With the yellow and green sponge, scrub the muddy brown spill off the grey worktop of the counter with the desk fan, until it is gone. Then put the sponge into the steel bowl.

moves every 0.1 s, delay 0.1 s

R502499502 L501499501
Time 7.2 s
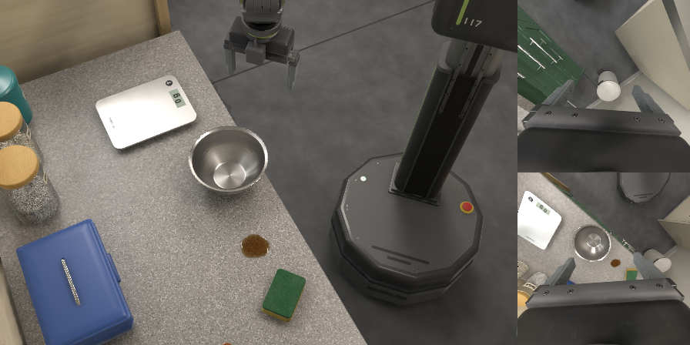C558 R499731449500600500595500469110e504637512 L639791339500600500595500469110e668751405

R502500500497500499500
R501502497492500497500
R500505494488499496500
R500508492486499495500 L501499502
R502510489485499494500
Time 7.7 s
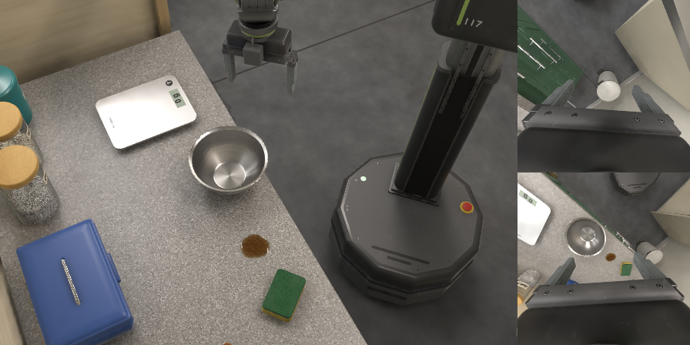C558 R499733446505599487595491471110e498645519 L639791339500600500595500469110e668750405

R502511487485499494500
R502510489488499495500e479572523
R503509489492499497500
R503509489494499498500
R503508489495500498500
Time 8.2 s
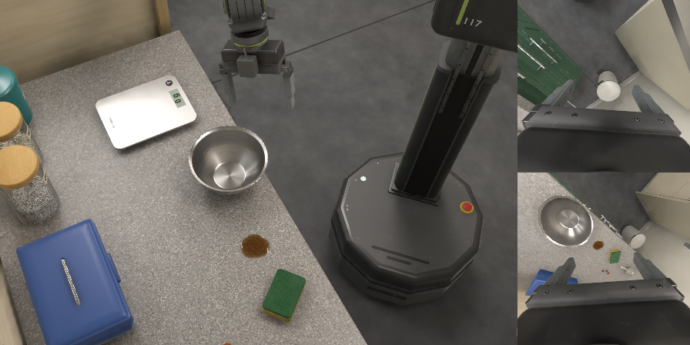C558 R500740438516593466594476477110e487681530 L639791339500600500595500469110e668751405

R503509487495500498500
R503513479495499498500
R503518471495500498500
R504522464497501498500
R506524460
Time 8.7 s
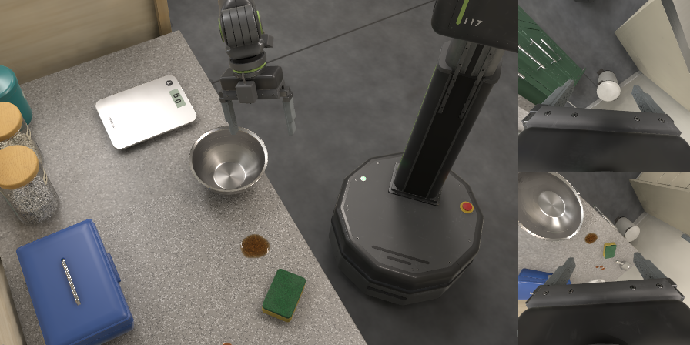C558 R500748426520589458593469479110e486713522 L639791339500600500595500469110e668751405

R509524458501502500500
R511523459503503501500
R510524460504503502500
R508525460505503502482
R507527461507503502500
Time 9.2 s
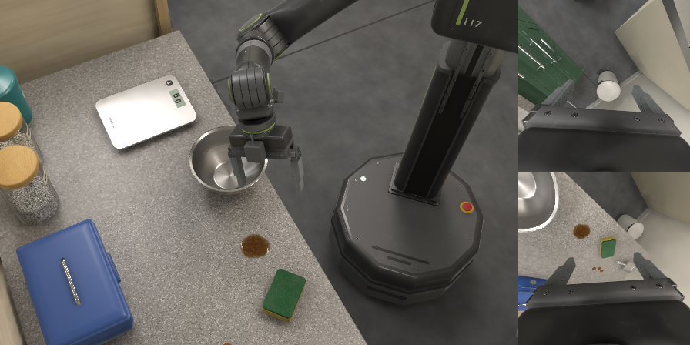C558 R505762403518591462592471474110e501745491 L639791339500600500595500469110e668751405

R507528463508503504500
R507529464508503505500
R507530465508503505500
R507532467508502506500
R507533469508502507500
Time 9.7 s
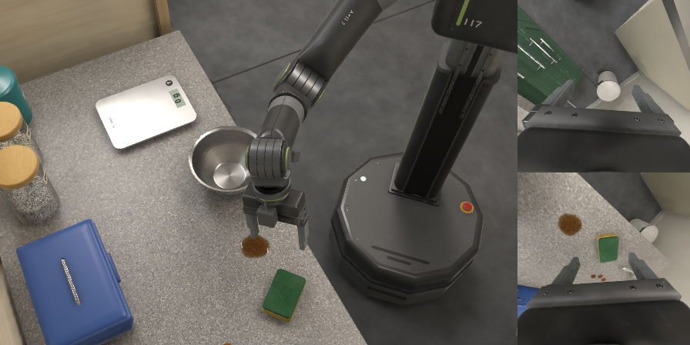C558 R509778382511596476592481466092e520752464 L639791339500600500595500469110e668751405

R506531471508502508500
R505528475507502508500
R505522481504502508500
R503516488502501506500
R501508496501501503500
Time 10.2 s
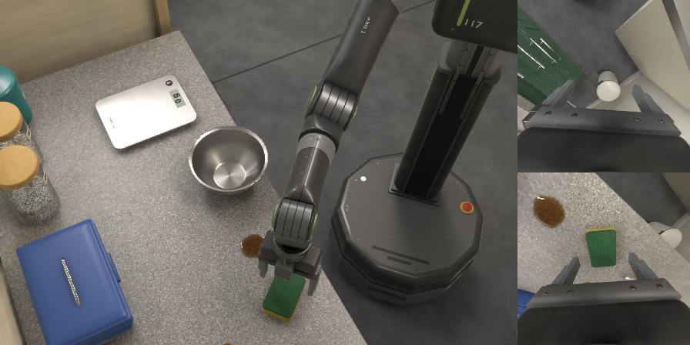C558 R514794368497599488592498462092e535747446 L639792339500600500595500469110e668751405

hold
hold
hold
hold
R500499501
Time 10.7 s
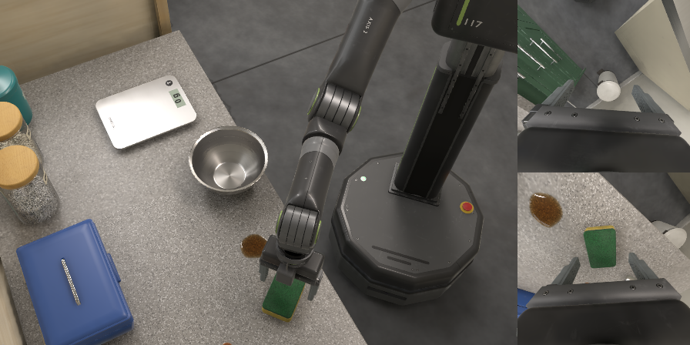C558 R514795367496599489592500461092e537746444 L639791339500600500595500469110e668751405

R500498502
hold
hold
hold
R500509502
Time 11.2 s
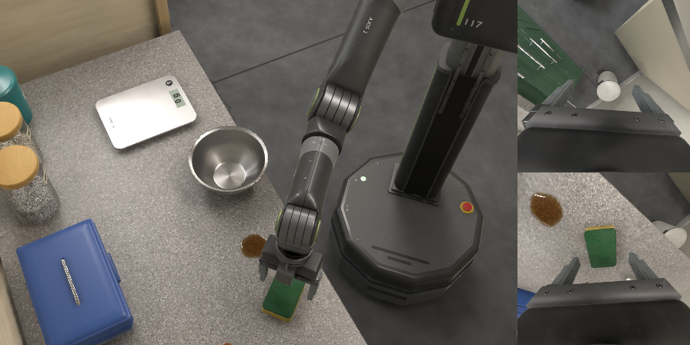C558 R513795367496599489592500461092e537746444 L639791339500600500595500469110e668751405

R499518502
R499522502
R499521500
R499518500
R499512501
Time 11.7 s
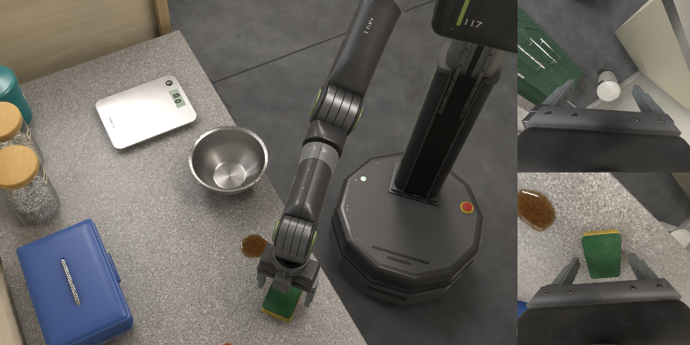C558 R512805367496599489592500461092e537746443 L639791339500600500595500469110e668751405

R500506502
hold
hold
R501499502500500500460
R501499502500500500460
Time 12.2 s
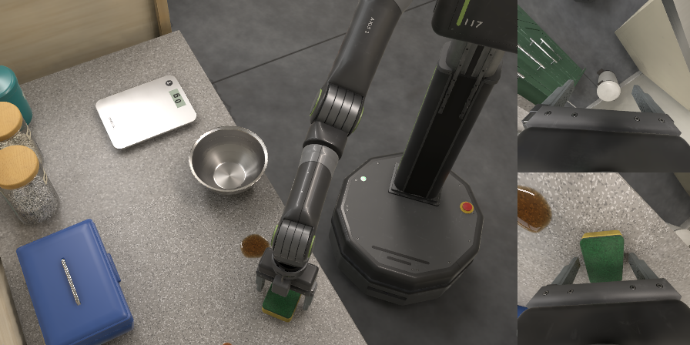C558 R512808367496599489592500461092e538745443 L639791339500600500595500469110e668751405

R502498502500500500460
hold
hold
R501499502500500500463
hold
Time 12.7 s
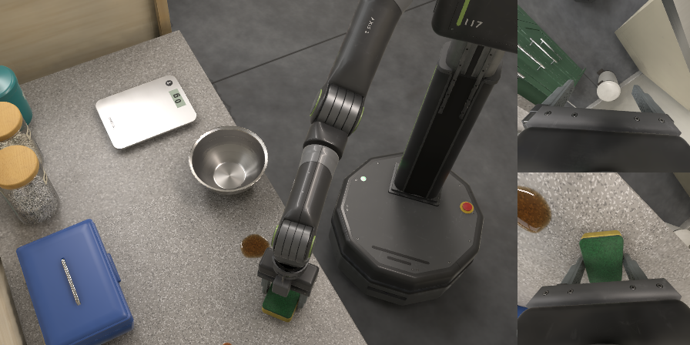C558 R512808366496599489592500461062e538745443 L639791339500600500595500469110e668751405

hold
hold
hold
hold
hold
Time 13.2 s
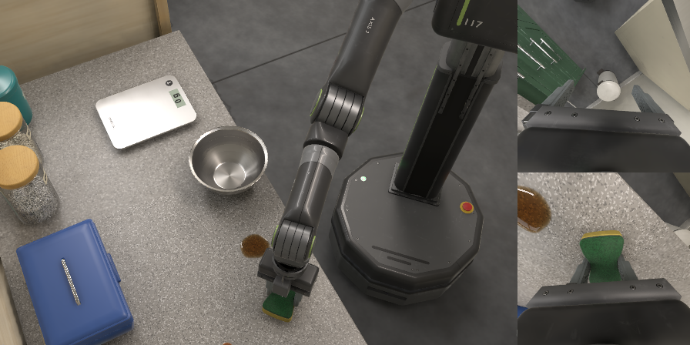C558 R512808366496599489592500461048e538745442 L639791339500600500595500469110e668751405

R499489508
R496478515
R490475526
R486478535
R482487542500500500500
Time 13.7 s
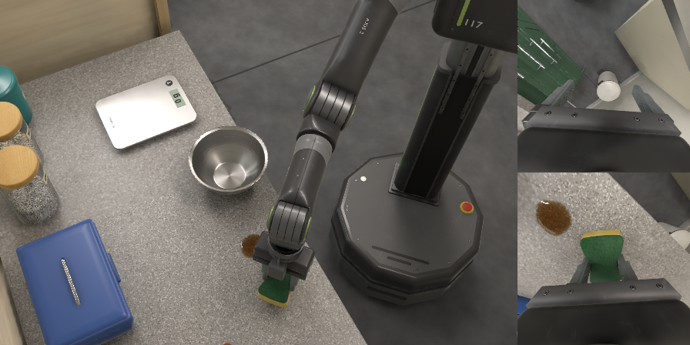C558 R509800374496599489592500461048e535750449 L640791339500600500595500469110e668751405

R481497543
R484506539
R487511533
R491513525
R494512518
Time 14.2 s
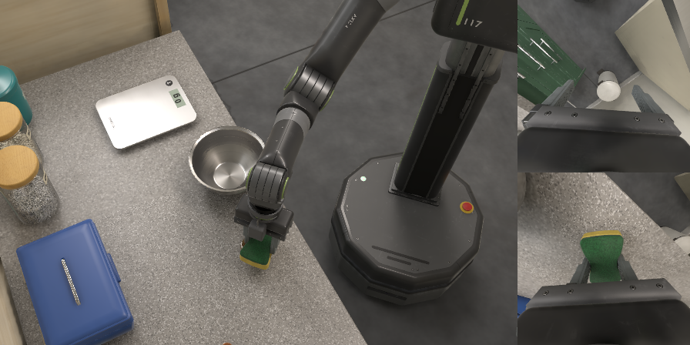C558 R499802394495599489592500461048e526759468 L639791339500600500595500469110e668751405

R497507510
hold
hold
hold
hold
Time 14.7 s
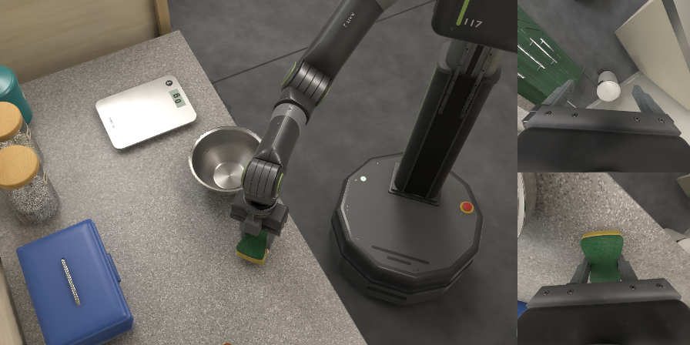C558 R498804397496599489592500461048e525760472 L639791339500600500595500469110e668751405

hold
R502498501
hold
R502499501
hold
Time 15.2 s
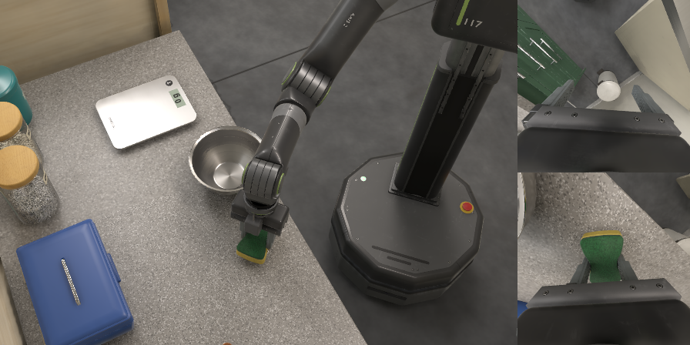C558 R498804397496599489592500461048e525760472 L639791339500600500595500469110e668751405

hold
R501509500
R498517501
R485513509
R476504515
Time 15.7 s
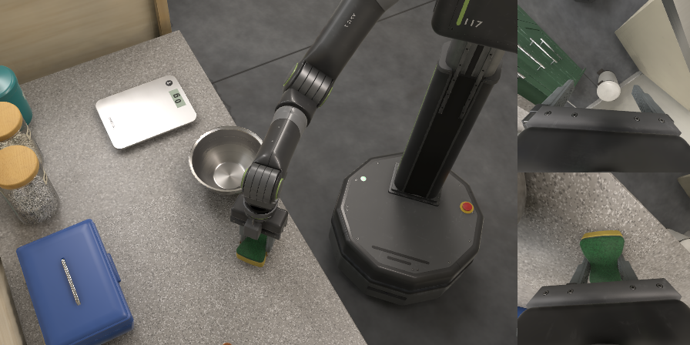C558 R497809397496599489592499462048e526761472 L639791339500600500595500469110e668751405

R495502507
R522502494
R538501486
R537501485
R510501496
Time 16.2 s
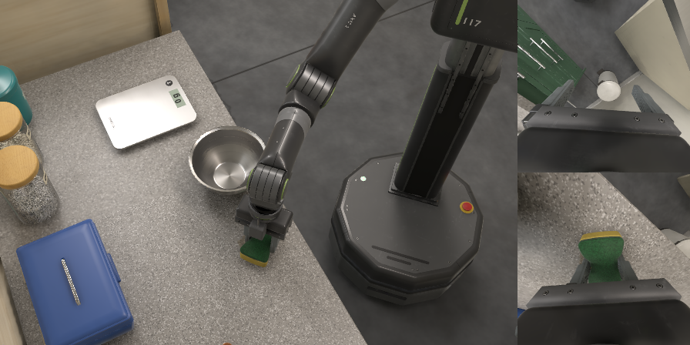C558 R502809396495599489592500461048e528762472 L639791339500600500595500469110e668751405

R481502509
R463502516 L499499502
R463502516
R489501504 L498498502
R520501491
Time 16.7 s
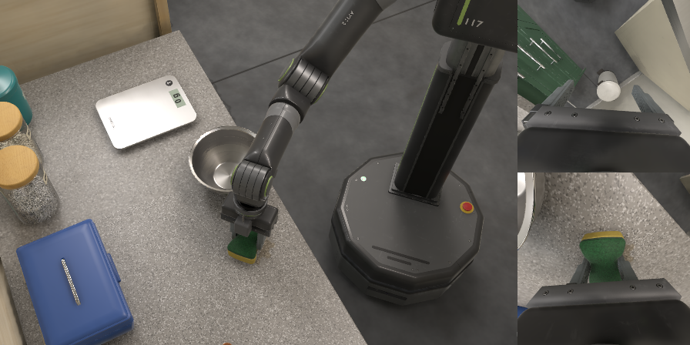C558 R492809399496599489592500461048e523759474 L639791339500600500595500469110e668751405

R537500483
R537500483
R510500495 L503500500
R480500510
R464500518
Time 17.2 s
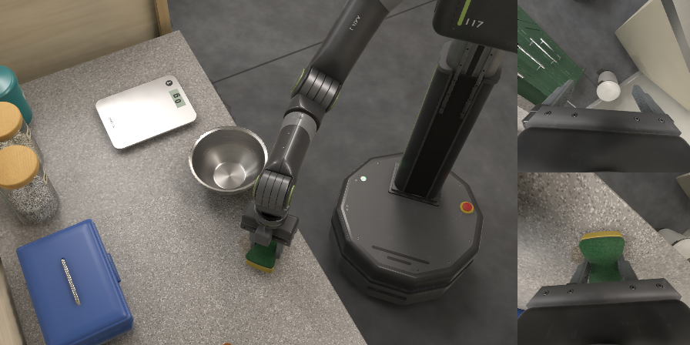C558 R502809394495599489592500462048e529762469 L640792339500600500595500469110e668751405

R466501519
R493501507 L499499502
R523501493
R540501486
R539501487
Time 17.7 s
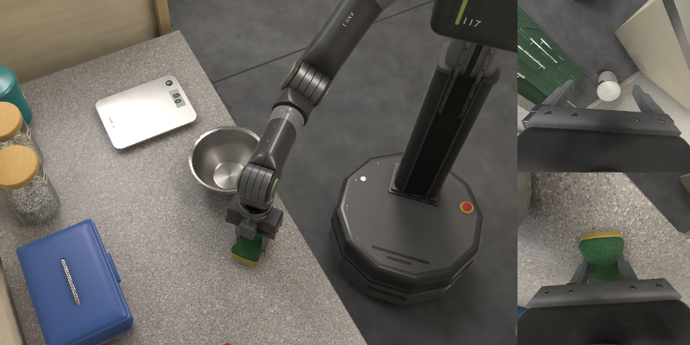C558 R497809397495599489592500461048e525760472 L639791339500600500595500469110e668751405

R512501500
R482500513 L500499501
R466500520
R467500519 L498498503
R493500505
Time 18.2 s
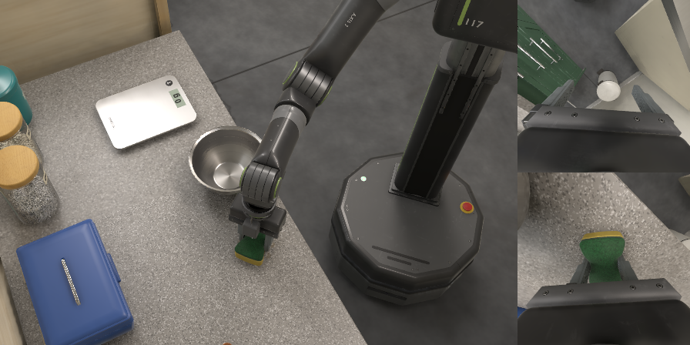C558 R495809399496599489592500461048e525761473 L640791339500600500595500469110e668751405

R523500490
R538500482
R537500481
R523500489 L502500500
R509500497
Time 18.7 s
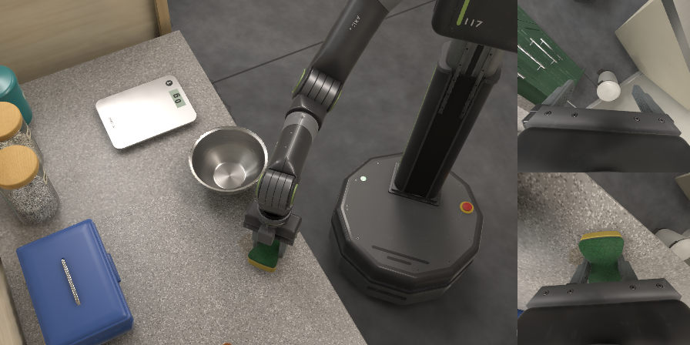C558 R506809393495599489592500461048e530762470 L640791339500600500595500469110e668751405

hold
hold
R501489504
R499477506
R496465509
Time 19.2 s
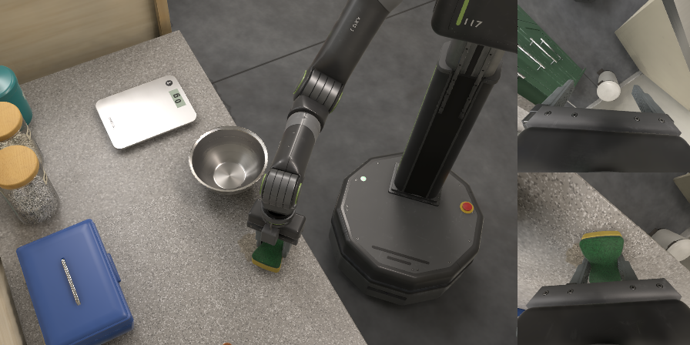C558 R506806394495599489592500461048e531763469 L639792339500600500595500469110e668751405

R495458513
R494456518
R493458523
R488468532
R483479540
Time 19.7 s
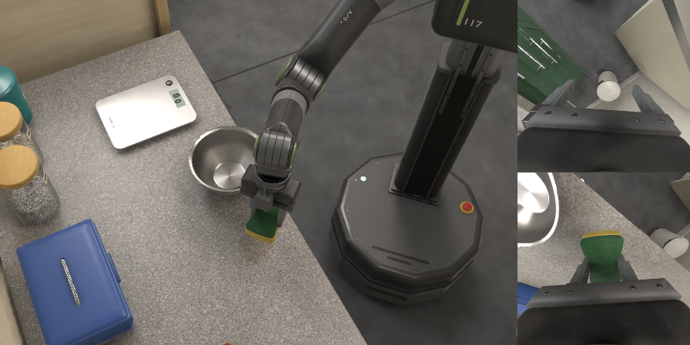C558 R502784403495599488592500461048e521759474 L639791339500600500595500469110e668751405

R481490545
R480498547
R481501547
R483501546 L502499501
R484501541
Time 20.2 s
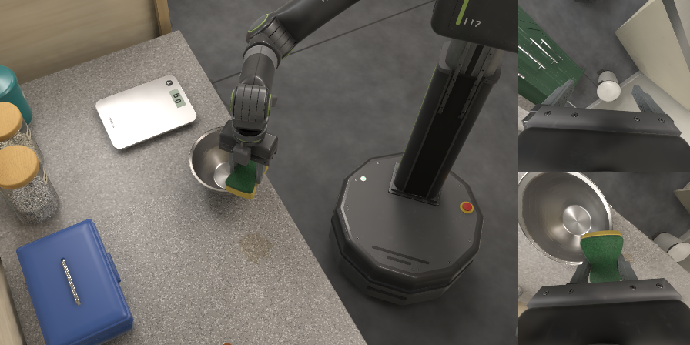C558 R492781425495599489592500461048e506752499 L639791339500600500595500469110e668751405

R485501536
R488500529
R491499523
R495499513
hold
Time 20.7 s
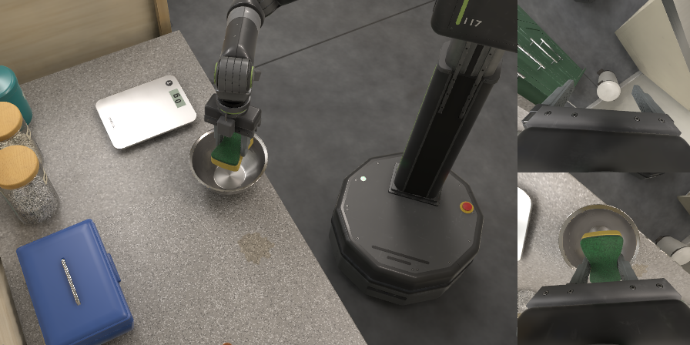C558 R483782443495599489592500461048e497740520 L639791339500600500595500469110e668751405

hold
hold
R501508501
R500519502
R500528502
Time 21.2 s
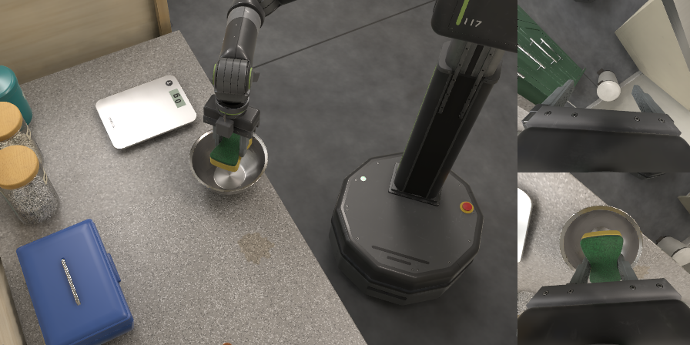C558 R483785443496599489592500461048e497740521 L639791339500600500595500469110e668751405

R500531501
R501529501
R501525501
R501519501
R501513501
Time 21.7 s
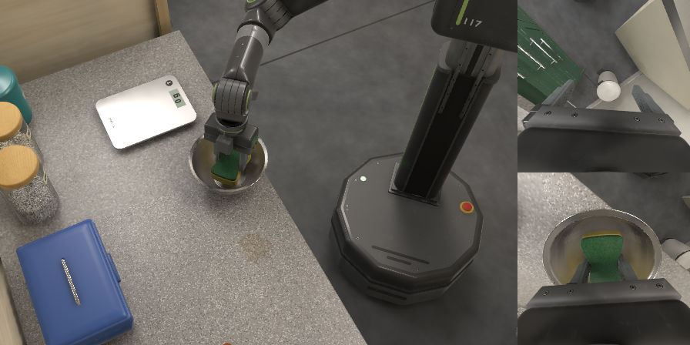C558 R482801443496599489592500461048e504750520 L639791339500600500595500469110e668751405

R502506501
hold
hold
R501499501
R501499501500500500530
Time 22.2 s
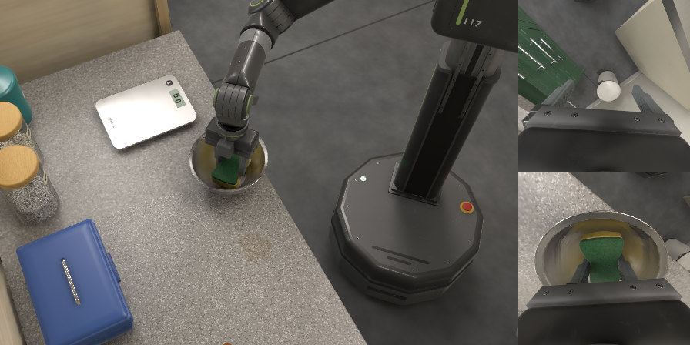C558 R482804443496599489592500461048e506752520 L639791339500600500595500469110e668751405

hold
hold
hold
hold
hold
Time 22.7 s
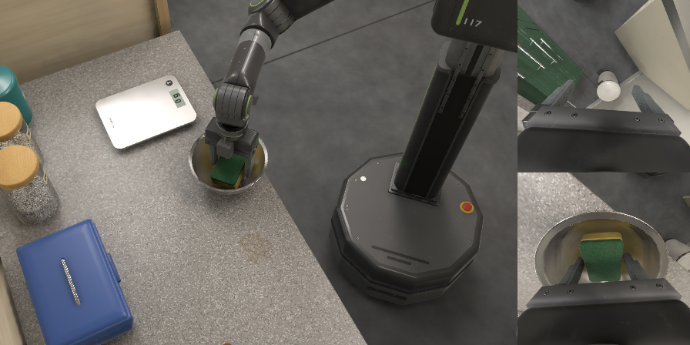C558 R482804443496599489592500461078e506752520 L639791339500600500595500469110e668751405

R501497500
R501487500
R501474501
R501462502
R502454502500500500532
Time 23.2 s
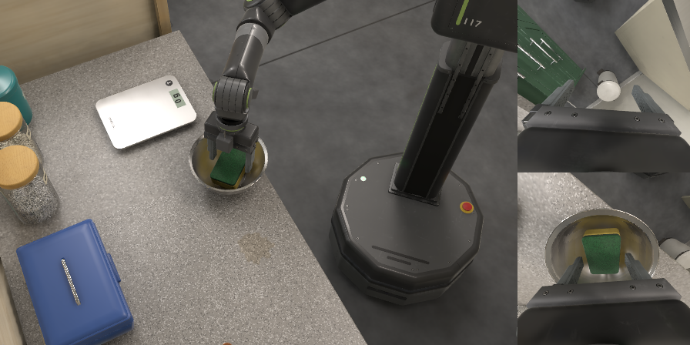C558 R482796443496599489592500461078e504749520 L639791339500600500595500469110e668751405

R507451506
R512453510
R517459513500500500500
R519466513
R519475512
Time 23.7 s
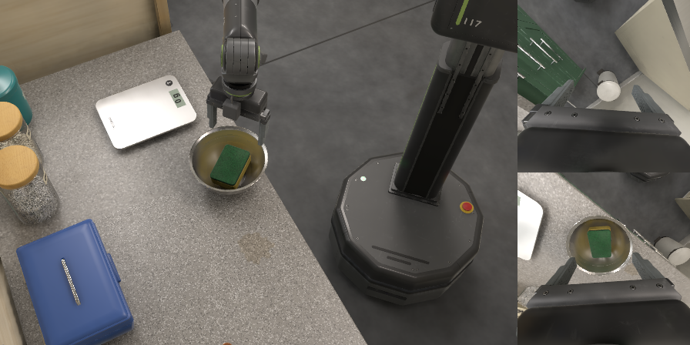C558 R486774447495599489592500461105e492729526 L639791339500600500595500469110e668751405

R516482510
R510490507
hold
hold
hold
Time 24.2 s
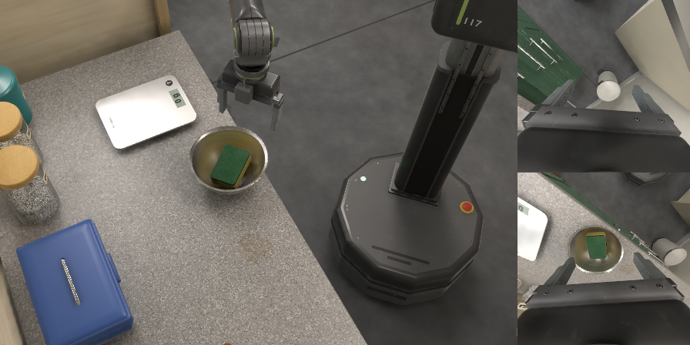C558 R492766451495599489592500461110e489717530 L639791339500600500595500469110e668751405

hold
hold
hold
hold
R501499501
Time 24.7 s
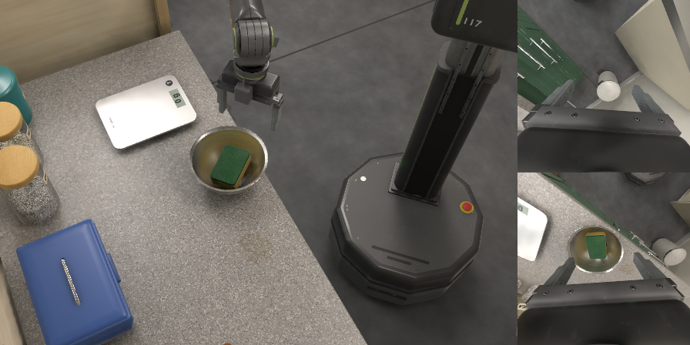C558 R492766451496599489592500461110e489717530 L639791339500600500595500469110e668751405

hold
hold
hold
hold
hold
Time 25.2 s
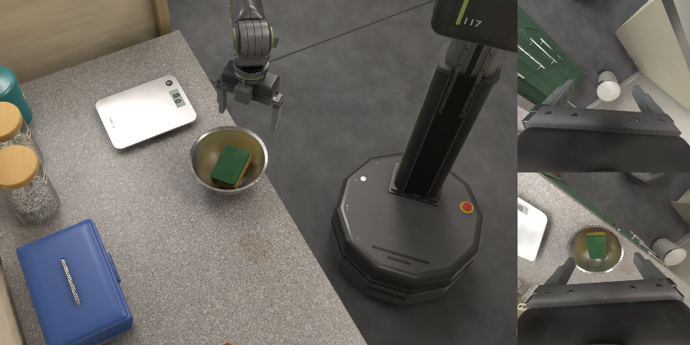C558 R492766451496599489592500461110e489718530 L639791339500600500595500469110e668751405

hold
hold
hold
hold
hold
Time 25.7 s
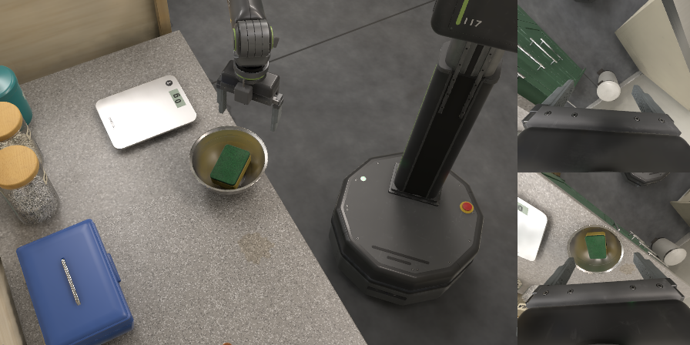C558 R492766451496599489592500461110e489718530 L639791339500600500595500469110e668751405

done
